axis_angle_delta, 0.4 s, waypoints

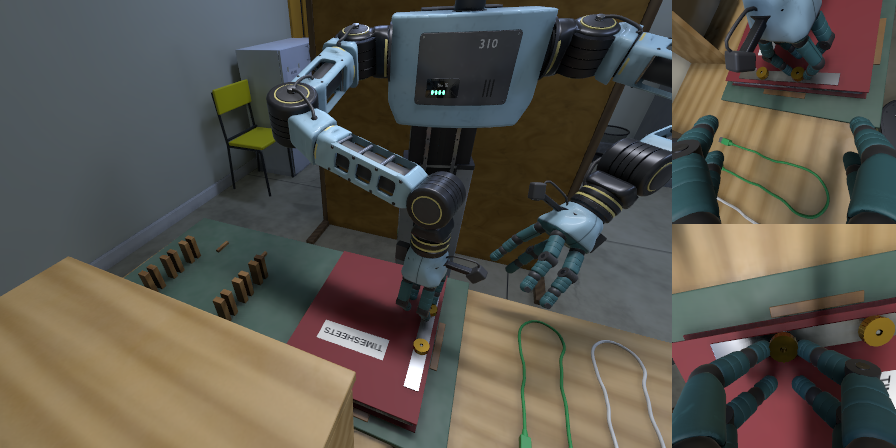R 484 -69 55, 0 0 -100, 92 -39 0, 20, tips 18 -18 131, 19 18 131, -19 15 129, -19 -14 130. L 476 81 140, 33 -59 -73, -93 -5 -37, 112, tips 18 66 131, 19 -66 131, -19 -67 131, -19 66 131. Base. Camera 901 -129 519, -80 -17 -57, -18 98 -5

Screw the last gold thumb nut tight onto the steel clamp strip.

right position: -1.1 1.5 0.0; rotation: 0.00 0.00 -1.00 61.9; gripper: 0.3; thumb: 0.1 1.9 -0.9; index: 0.0 -2.9 -1.4; middle: 0.0 -2.2 -1.1; ring: 0.0 2.2 -1.1
left position: 0.0 0.0 0.0; rotation: 0.73 -0.65 0.20 0.1; thumb: 0.0 0.0 0.0; index: 0.0 0.0 0.0; middle: 0.0 0.0 0.0; ring: 0.0 0.0 0.0
base: 0.0 0.0 0.0
